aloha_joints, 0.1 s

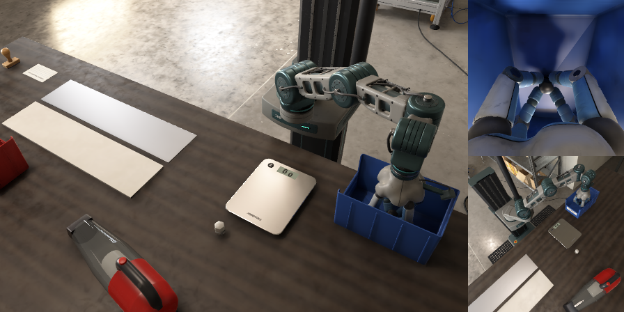R joints -26 -37 53 34 59 93 48, 473 482 36, -4 4 -100, 71 -70 -5, 21, tips 0 -19 157, 20 0 157, 0 21 157, -20 0 157. Torso joints 590. Camera 1167 551 883, -55 -44 -71, -57 82 -6
[-0.456, -0.646, 0.928, 0.597, 1.038, 1.629, 0.843, 0.13, 0.000, -0.019, 0.157, 0.020, 0.000, 0.157, 0.000, 0.021, 0.157, -0.020, 0.000, 0.157, 0.590]

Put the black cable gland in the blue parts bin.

[-0.456, -0.646, 0.928, 0.597, 1.039, 1.629, 0.844, 0.04, 0.000, -0.016, 0.156, 0.013, 0.000, 0.154, 0.000, 0.014, 0.154, -0.013, 0.000, 0.154, 0.590]
